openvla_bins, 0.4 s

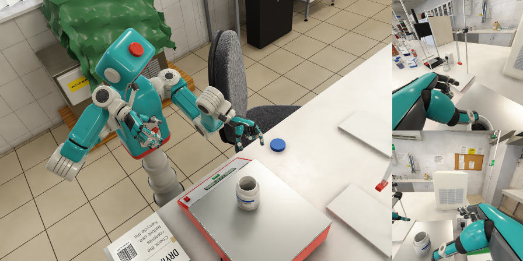R -93 1 779, 89 29 36, 10 63 -77, 63, tips 10 -8 81, 14 69 82, 3 70 83, -8 70 80, -19 69 68. L 148 39 818, 24 97 4, -97 24 -5, 33, tips 10 -2 82, 10 -60 83, 4 -29 49, -7 -27 44, -14 -26 39. Camera 1001, -16 -68 -72

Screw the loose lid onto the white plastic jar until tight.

129 128 128 128 128 128 255 128 128 128 128 128 128 128 128 128 128 128 128 128 128 128 175 115 176 129 75 106 149 128 128 128 128 128 128 128 128 128 128 128 128 128 128 128
